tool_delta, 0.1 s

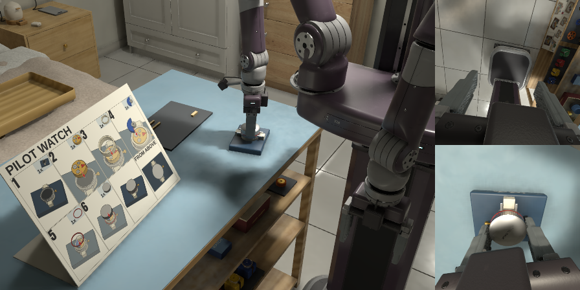R 102 770 1254, 0 100 0, -6 0 -100, 57. L 301 687 680, 0 100 0, -83 0 55, 94. Base. Camera 827, 0 56 83, 100 0 0

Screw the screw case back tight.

R500499502500500509490 L500500500 B500500500
